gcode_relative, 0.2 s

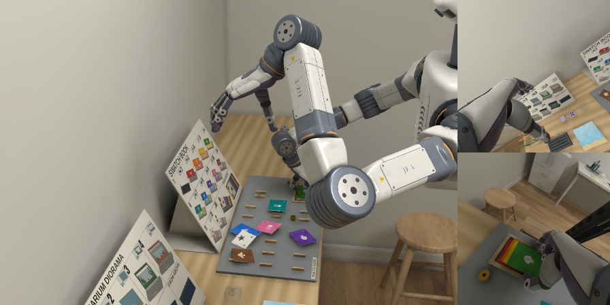R 420 -437 27, 13 -21 -97, -99 -1 -13, 40, tips 15 9 118, 15 83 119, 6 45 63, -10 43 56, -22 42 51. L 518 248 548, 0 0 -100, -100 0 0, 96, tips 15 12 123, 21 -106 124, 4 -106 125, -13 -107 122, -28 -104 102. Base. Camera 329 1364 1015, 18 -89 -42, -98 -19 -2

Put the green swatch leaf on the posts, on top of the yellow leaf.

T1 G91 G1 X1.8 Y2.0 Z18.8 A0.5 B0.1 C0.1 S40.3
